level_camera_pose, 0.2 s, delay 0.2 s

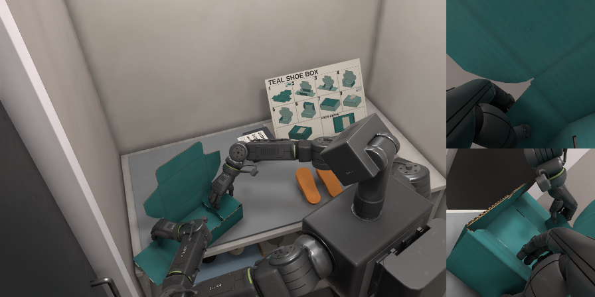R -98 1144 983, -5 100 -4, -72 -6 -69, 49, tips 13 12 104, 18 73 105, 4 75 105, -10 72 102, -22 68 93. L -314 1148 860, -42 88 22, 79 47 -39, 0, tips 13 -38 102, 17 -49 103, 3 -45 105, -11 -45 102, -23 -47 92. Base. Camera 1203, -6 67 74, 100 9 0
R475786496495600496428494431049t500500500i500500500m500500500r500500500l500500500 L421787465458588522579547461000t500500500i500500500m500500500r500500500l500500500 B500500500

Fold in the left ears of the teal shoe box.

R475786496495600496428494431051t500494500i500497500m500496500l499505498 Lt501477488i501510496m502514492r501505498l500501500
